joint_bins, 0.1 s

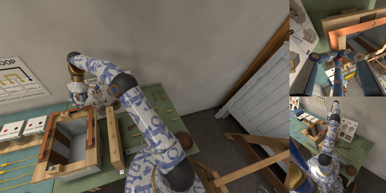R joints -19 53 25 48 4 89 -106, 511 358 245, -33 25 -91, -71 57 42, 5, tips 0 -9 145, 9 6 147, -10 7 147. Torso joints 530. Base. Camera 16 128 773, 64 -19 -74, -29 -96 0

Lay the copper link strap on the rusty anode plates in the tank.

128 129 128 127 128 128 128 45 128 128 128 128 128 128 128 128 128 128 128 128 128
